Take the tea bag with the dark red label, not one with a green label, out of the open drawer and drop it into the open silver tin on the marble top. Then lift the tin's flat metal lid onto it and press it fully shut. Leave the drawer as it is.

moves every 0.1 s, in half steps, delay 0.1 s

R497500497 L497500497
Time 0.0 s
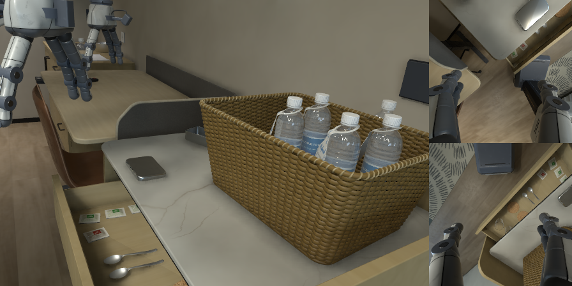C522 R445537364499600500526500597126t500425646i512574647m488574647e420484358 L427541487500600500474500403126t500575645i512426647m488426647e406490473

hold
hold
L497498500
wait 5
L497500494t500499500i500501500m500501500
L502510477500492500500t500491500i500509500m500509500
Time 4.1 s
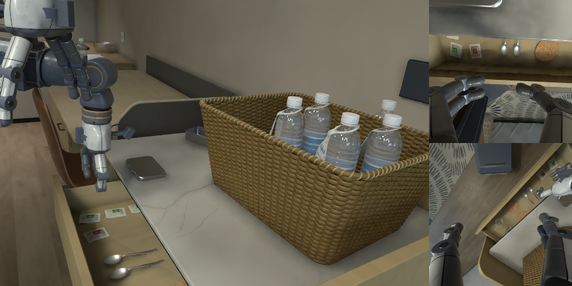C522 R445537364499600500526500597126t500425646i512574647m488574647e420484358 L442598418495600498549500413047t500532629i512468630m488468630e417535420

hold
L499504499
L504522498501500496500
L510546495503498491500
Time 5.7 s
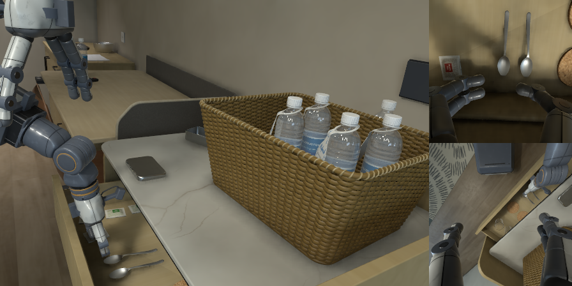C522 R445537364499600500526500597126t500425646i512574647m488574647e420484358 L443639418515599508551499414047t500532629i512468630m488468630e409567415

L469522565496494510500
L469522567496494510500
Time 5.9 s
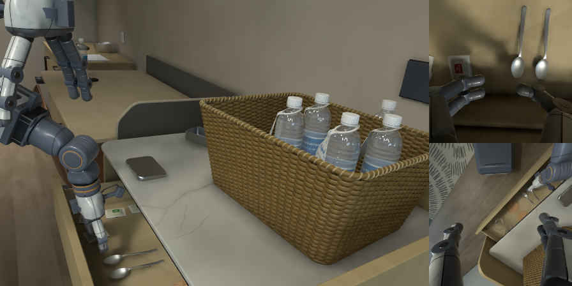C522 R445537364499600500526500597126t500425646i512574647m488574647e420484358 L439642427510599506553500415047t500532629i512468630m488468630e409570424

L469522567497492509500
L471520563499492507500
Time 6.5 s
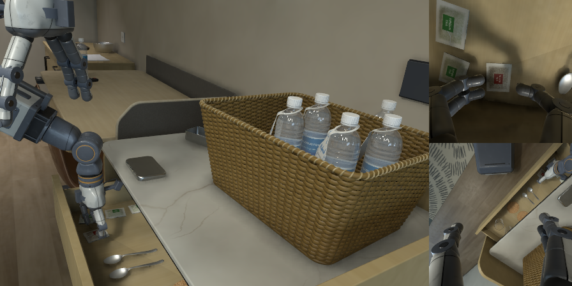C522 R445537364499600500526500597126t500425646i512574647m488574647e420484358 L432648445503600503559501419047t500532629i512468630m488468630e406574438

L497500500
hold
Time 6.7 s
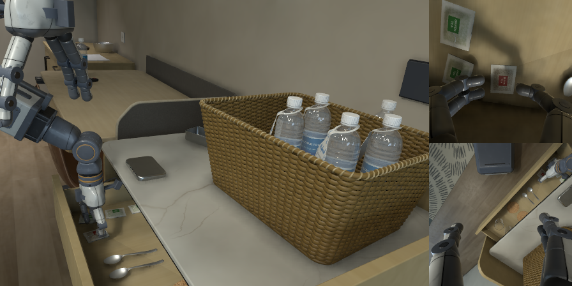C522 R445537364499600500526500597126t500425646i512574647m488574647e420484358 L431648445503600504559501419047t500532629i512468630m488468630e406574438

hold
L500502500
L500506500501500501500
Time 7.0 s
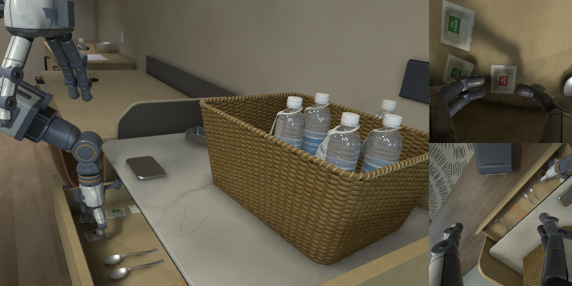C522 R445537364499600500526500597126t500425646i512574647m488574647e420484358 L432648445503600504559501419047t500532629i512468630m488468630e406574438

L501510501
L501510501
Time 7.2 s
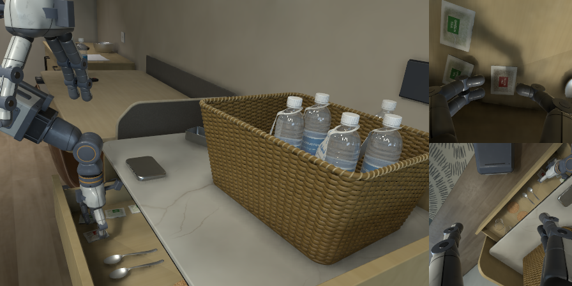C522 R445537364499600500526500597126t500425646i512574647m488574647e420485358 L432649446502600504559502419047t500532629i512468630m488468630e407575438

L500510500
L499510499
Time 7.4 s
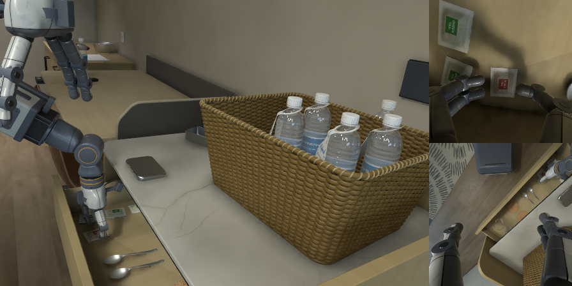C522 R445537364499600500526500597126t500425646i512574647m488574647e420485358 L432650446502600504559502419047t500532629i512468630m488468630e407576438

L499512499
L499512499
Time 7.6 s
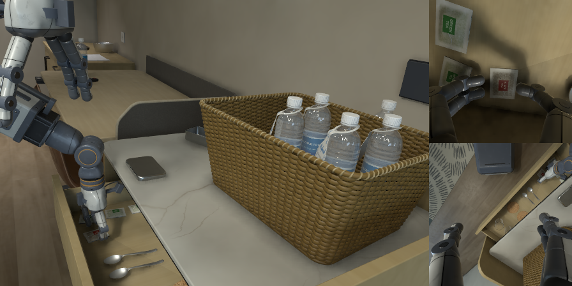C522 R445537364499600500526500597126t500425646i512574647m488574647e420485358 L432651446502600504559502419047t500532629i512468630m488468630e407576438

L499510499
L499510499
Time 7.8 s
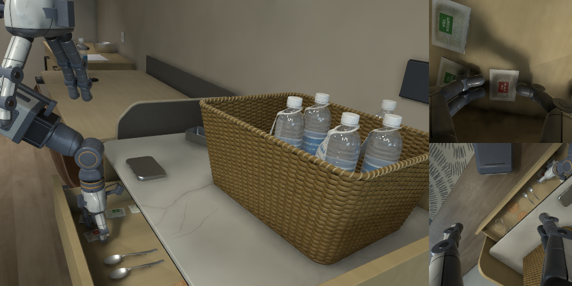C522 R445537364499600500526500597126t500425646i512574647m488574647e420484358 L432653446502600504559502419047t500532629i512468630m488468630e408578438

L499512499
L499512499
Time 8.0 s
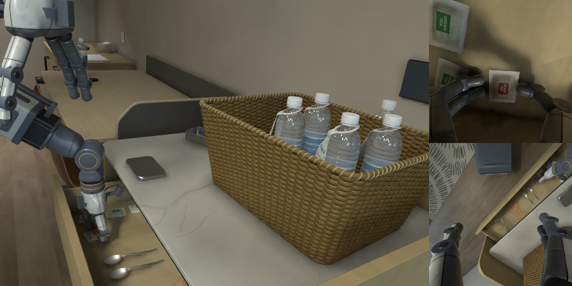C522 R445537364499600500526500597126t500425646i512574647m488574647e420484358 L432654446502600504559502419047t500532629i512468630m488468630e408578438

L499498499
hold
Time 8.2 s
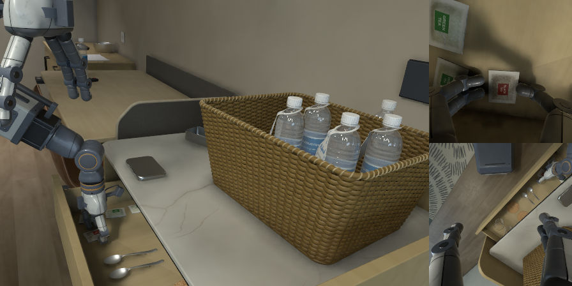C522 R445537364499600500526500597126t500425646i512574647m488574647e420485358 L432653446502600504559502419047t500532629i512468630m488468630e408578438

Lm500501501
hold
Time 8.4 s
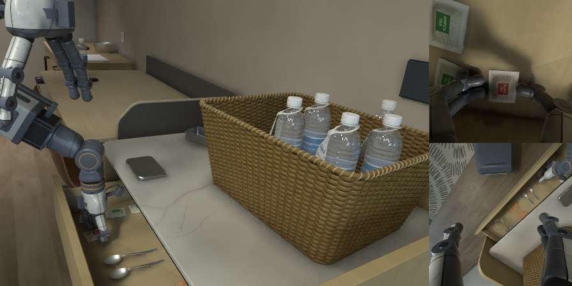C522 R445537364499600500526500597126t500425646i512574647m488574647e420485358 L432653446502600504559502419047t500532629i512468630m488468630e408578438

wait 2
Lt500496500i500505500m500505500
hold
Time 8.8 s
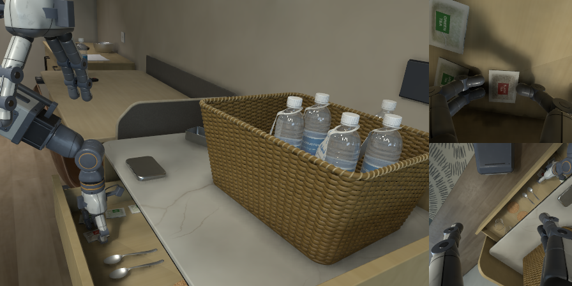C522 R445537364499600500526500597126t500425646i512574647m488574647e420484358 L432653446502600504559502419047t500532629i512468630m488469631e408578438

Lt500494500i500505500m500505500
Lt500495500i500505500m500505500
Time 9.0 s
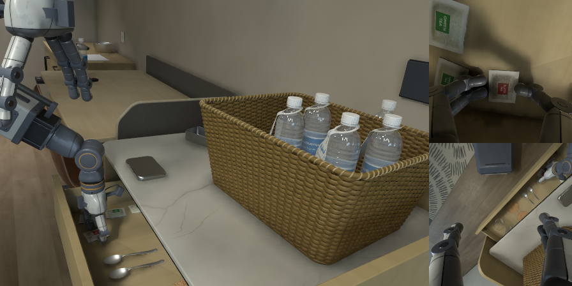C522 R445537364499600500526500597126t500425646i512574647m488574647e420484358 L432653446502600504559502419038t500528629i512473630m488473631e408578438

Li500504500
Lt500500501i500500501m500501500
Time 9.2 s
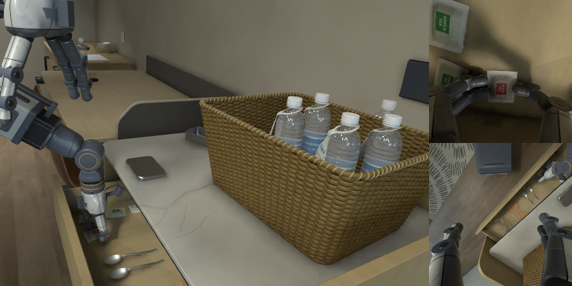C522 R445537364499600500526500597126t500425646i512574647m488574647e420484358 L432653446502600504559502419033t500525629i512475630m488476631e408578438

Lt500499499i500502499m500502499
Lt500495497i500505498m500506498
Lt500491496i500509497m500508497
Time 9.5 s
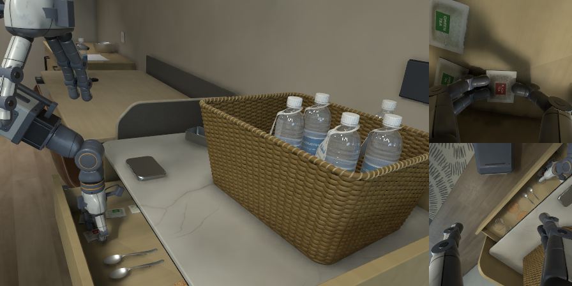C522 R445537364499600500526500597126t500425646i512574647m488574647e420484358 L432653446502600504559502419029t500524628i512477630m488478630e408578438

Lt500493497i500507498
Lt500497500i500504500m500504500
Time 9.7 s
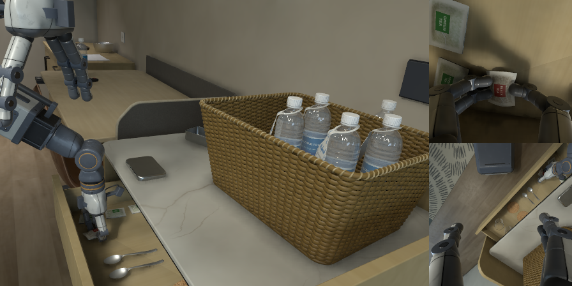C522 R445537364499600500526500597126t500425646i512574647m488574647e420484358 L432653446502600504559502419019t500518626i512482628m488483628e408578438

Lt500500502i500501501m500501501
Lt500501502
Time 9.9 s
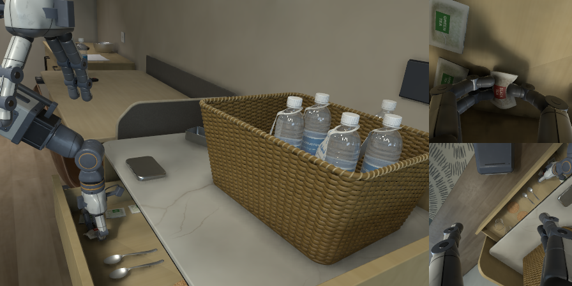C522 R445537364499600500526500597126t500425646i512574647m488574647e420484358 L432653446502600504559502419017t500518627i512483629m488484629e408578438

Li500500501m500501501
hold
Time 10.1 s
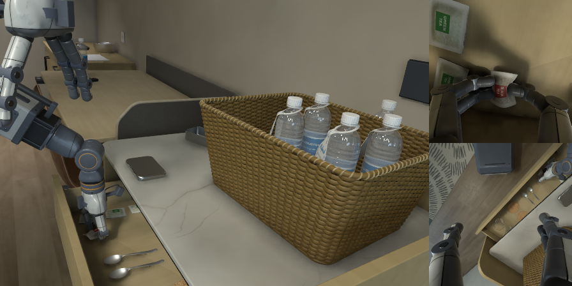C522 R445537364499600500526500597126t500425646i512574647m488574647e420484358 L432653446502600504559502419018t500519628i512483629m488484629e408578438

L497496500t500500501
L496486499m500500501
L498474490
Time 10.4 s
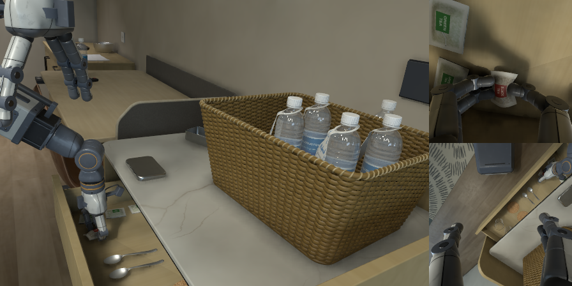C522 R445537364499600500526500597126t500425646i512574647m488574647e420484358 L432653446502600504559502419018t500519628i512483630m488484630e408578438

L506466473500502497500i500501501
L514466456501506496500
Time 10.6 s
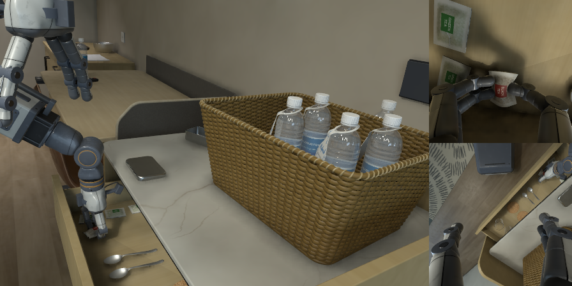C522 R445537364499600500526500597126t500425646i512574647m488574647e420484358 L432650444503600504559502419018t500519629i512483630m488484630e407574436

L519472441501508496500
L525478433503508494500m500501500
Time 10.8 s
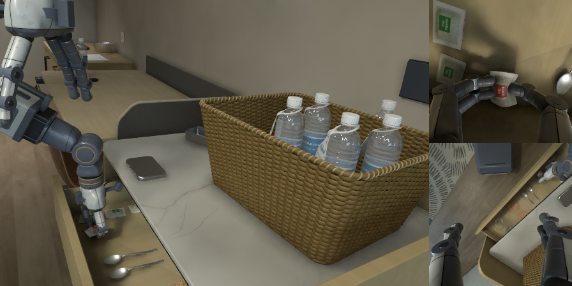C522 R445537364499600500526500597126t500425646i512574647m488574647e420484358 L434646439504600505557502418018t500519629i512484630m488484630e408572431

L528480430503508491500
L528478430504506490500
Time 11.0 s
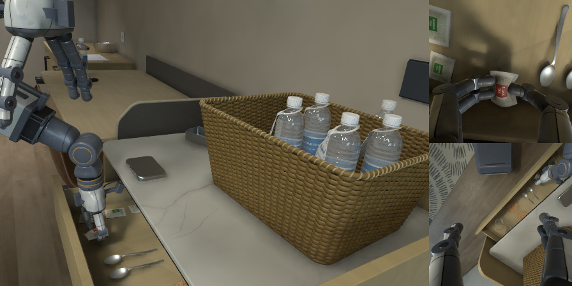C522 R445537364499600500526500597126t500425646i512574647m488574647e420484358 L436645434506600505555501416018t500519629i512484631m488484630e409571428

L529476431505506489500
L526474434505506489500
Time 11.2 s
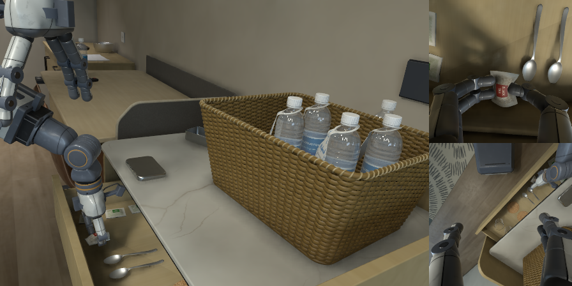C522 R445537364499600500526500597126t500425646i512574647m488574647e420484358 L440642425510599507553501415017t500519629i512484631m488484630e410569419

L525472438505504489500
L524468446504502490500
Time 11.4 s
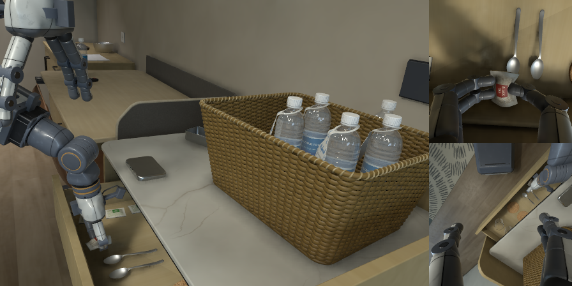C522 R445537364499600500526500597126t500425646i512574647m488574647e420484358 L443639418515598509551501414017t500519629i512484631m488485630e410567413

L523458453503502491500
L517446467500500497500
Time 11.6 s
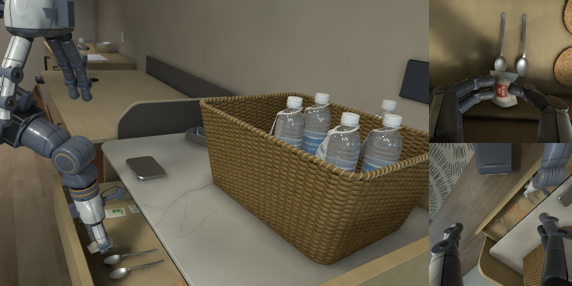C522 R445537364499600500526500597126t500425646i512574647m488574647e420484358 L446635413518598511550500414017t500519629i512484631m488485630e411564409

L508434483496500507500
L500424503492500514500
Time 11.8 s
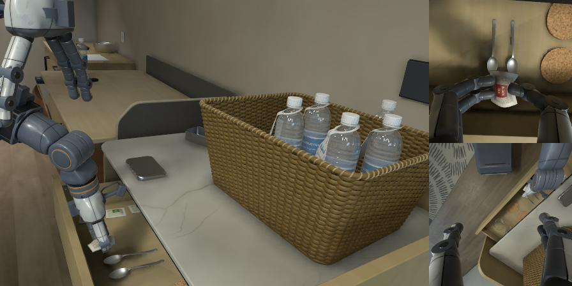C522 R445537364499600500526500597126t500425646i512574647m488574647e420484358 L448629410518598511550500414017t500519629i512484631m488485630e412558407

L491416524488500519500
L484412540488500522500
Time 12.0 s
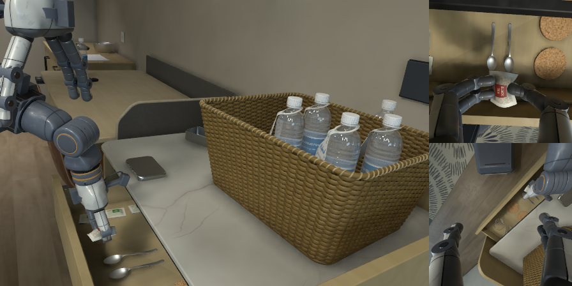C522 R445537364499600500526500597126t500425646i512574647m488574647e420485358 L448620411512599507550500413017t500519629i512484631m488485630e415551411

L477410547488500522500
L479408552489500520500
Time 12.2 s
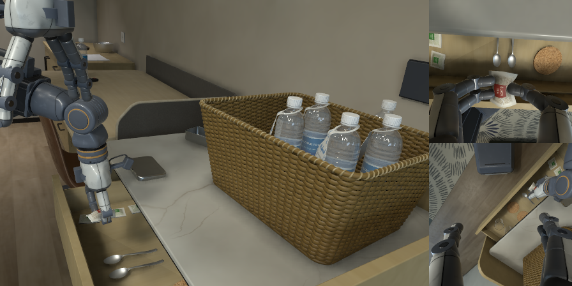C522 R445537364499600500526500597126t500425646i512574647m488574647e420485358 L446613414506600504550500414017t500519629i512484631m488485630e416547414

L487406554492500514500
L500406558495500509500
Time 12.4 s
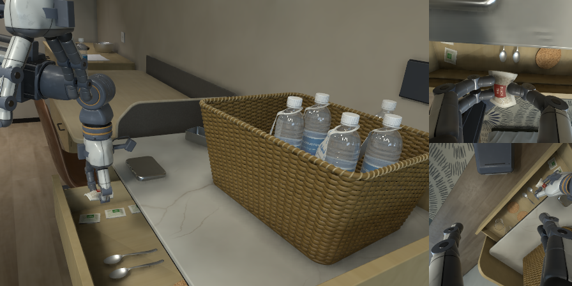C522 R445537364499600500526500597126t500425646i512574647m488574647e420485358 L444601421498600499550500414017t500519629i512484631m488485630e418536423

L515412560500500503500
L529424566503504500500
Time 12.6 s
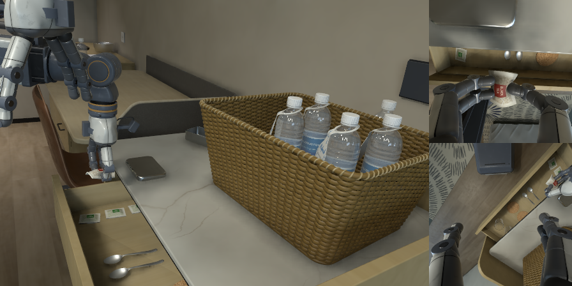C522 R445537364499600500526500597126t500425646i512574647m488574647e420484358 L444591427496600497550499413017t500519629i512484631m488485630e420528428

L539444572506516497500
L549466579507528496500
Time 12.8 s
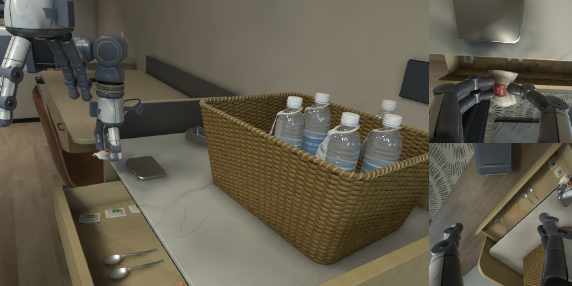C522 R445537364499600500526500597126t500425646i512574647m488574647e420485358 L447585432496600498549500413017t500519629i512484631m488485630e422525431

L555484582505534494500
L559496583505538494500
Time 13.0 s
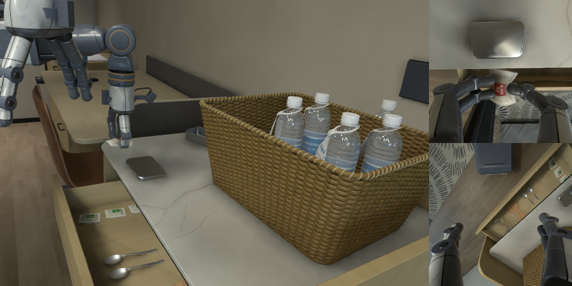C522 R445537364499600500526500597126t500425646i512574647m488574647e420485358 L454581443498600501538501407017t500519629i512484631m488485630e429521439

L559500586508538494500
L559500586508538494500
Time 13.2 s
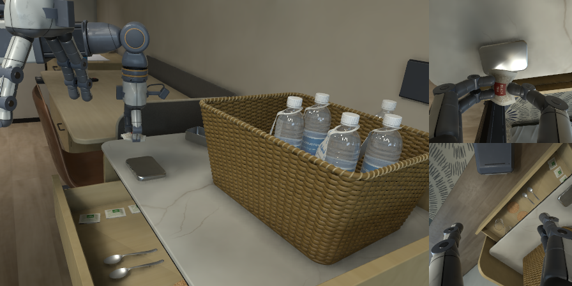C522 R445537364499600500526500597126t500425646i512574647m488574647e420484358 L460581452500600502524502403017t500519629i512484631m488485630e435521446

L561500585508538494500
L561500585507538493500
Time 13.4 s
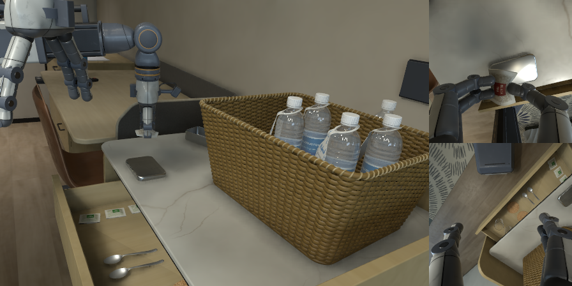C522 R445537364499600500526500597126t500425646i512574647m488574647e420484358 L467581461502600505511504401017t500519629i512484631m488485630e440521453

L559500586507538493500
L559498586507538493500
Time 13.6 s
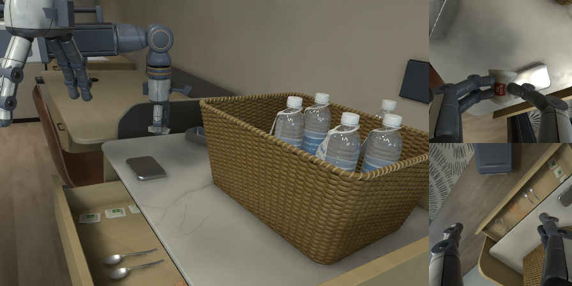C522 R445537364499600500526500597126t500425646i512574647m488574647e420484358 L474581471505600506497506400017t500519629i512484631m488485630e445521460

L559498583508538494500
L559500583508538494500
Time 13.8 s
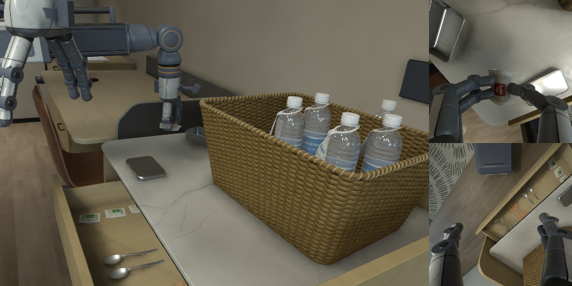C522 R445537364499600500526500597126t500425646i512574647m488574647e420484358 L479581478508599507486508401017t500519629i512484631m488485630e448521464

L559500586507538493500
L558500585507540493500
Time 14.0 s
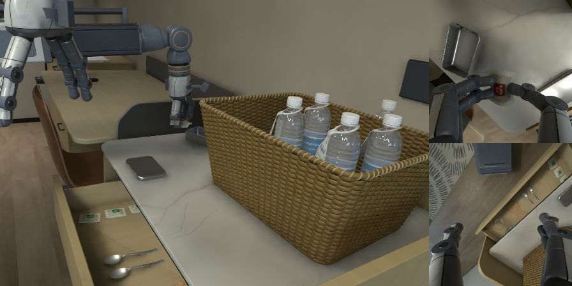C522 R445537364499600500526500597126t500425646i512574647m488574647e420484358 L486581487510599509473511404017t500519629i512484631m488485630e453521471

L556504580507540493500
L547516567507532493500
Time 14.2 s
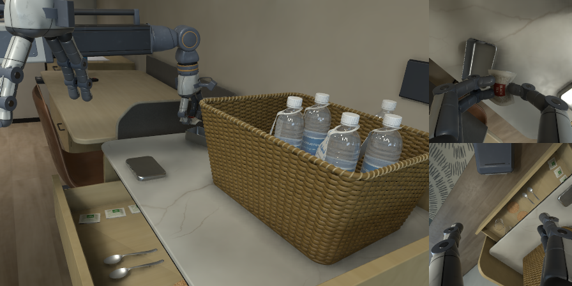C522 R445537364499600500526500597126t500425646i512574647m488574647e420484358 L492581496514599509460514410017t500519629i512484631m488485630e458521479

L528530543504518496500
L511538521503508497500
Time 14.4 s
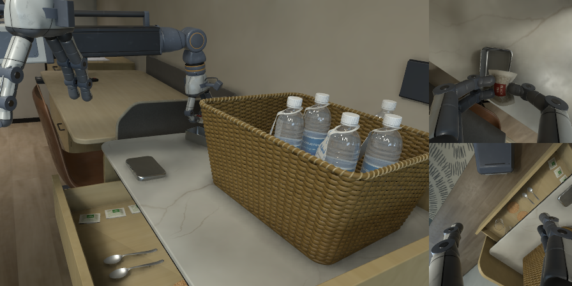C522 R445537364499600500526500597126t500425646i512574647m488574647e420484358 L499584505518598509448517417017t500519629i512484631m488485630e463524488

L503532506
L499520499
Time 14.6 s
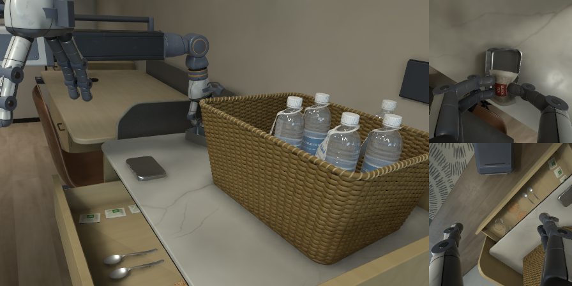C522 R445537364499600500526500597126t500425646i512574647m488574647e420484358 L500588507518598509446518418017t500519629i512484631m488485630e464528489

L497510497
hold
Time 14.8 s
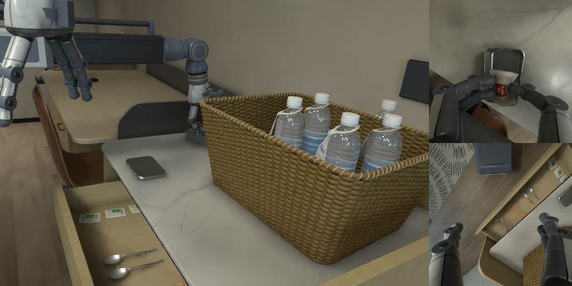C522 R445537364499600500526500597126t500425646i512574647m488574647e420484358 L500589507518598509446518418017t500519629i512484631m488485630e464529489

hold
hold
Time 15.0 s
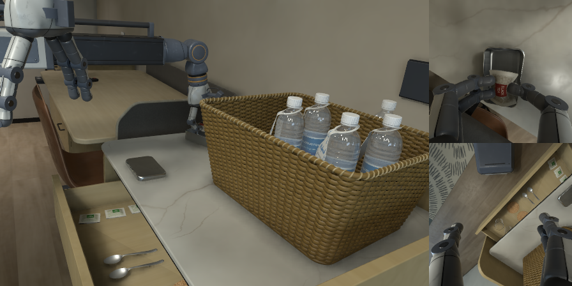C522 R445537364499600500526500597126t500425646i512574647m488574647e420484358 L500590506519598509446518418017t500519629i512484631m488485630e463529488

hold
L504498501
L509498505t500504500i500495500m500495500
L507498504t500510500i500489500m500489500
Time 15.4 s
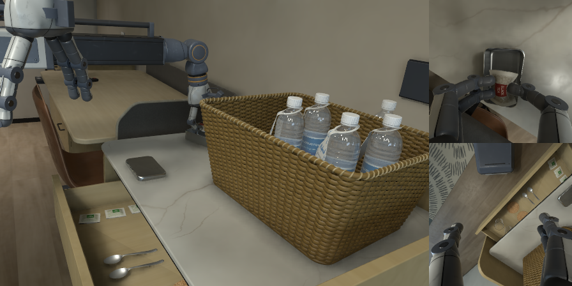C522 R445537364499600500526500597126t500425646i512574647m488574647e420484358 L501590507519598509446518418018t500519629i512484631m488484630e465529489

L501496501t500512502i500487500m500486500
L497486500m500490500
